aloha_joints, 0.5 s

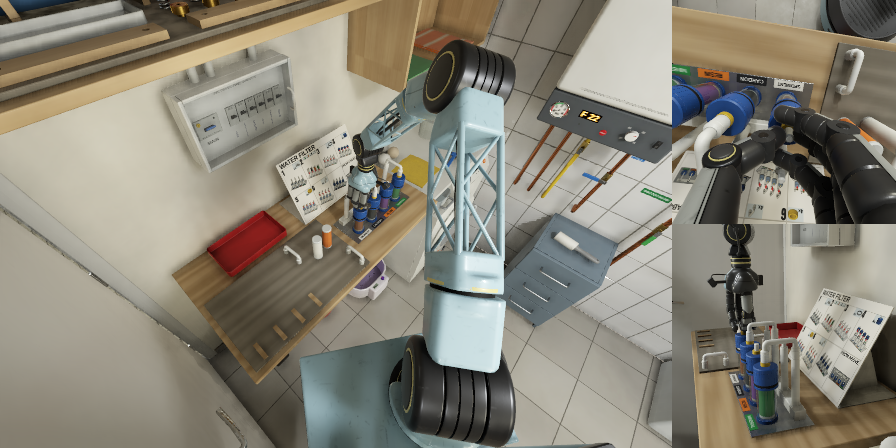R joints 20 54 21 93 -28 39 -115, 778 -65 186, 0 0 -100, -65 76 0, 6, tips 0 -9 175, 30 -3 173, 0 20 179, -30 -4 173. Torso joints 780. Camera 14 188 1045, 61 -12 -78, -19 -98 0
[0.344, 0.945, 0.367, 1.617, -0.483, 0.675, -2.010, 0.04, 0.000, -0.009, 0.175, 0.030, -0.003, 0.173, 0.000, 0.020, 0.179, -0.030, -0.004, 0.173, 0.780]

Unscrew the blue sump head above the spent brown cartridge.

[0.204, 0.907, 0.161, 1.634, -0.220, 0.616, -1.388, 0.08, 0.000, -0.014, 0.175, 0.030, 0.002, 0.173, 0.000, 0.024, 0.179, -0.030, 0.000, 0.173, 0.780]
